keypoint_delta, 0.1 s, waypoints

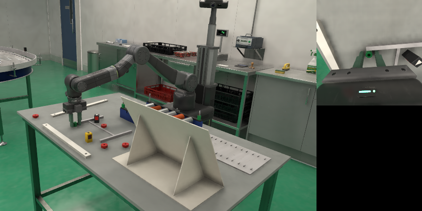R -404 554 1307, 0 100 0, 71 0 70, 33. Base. Camera 569, 2 31 95, 100 -6 0

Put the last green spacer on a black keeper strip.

R500500500518500519482500483 B500500500
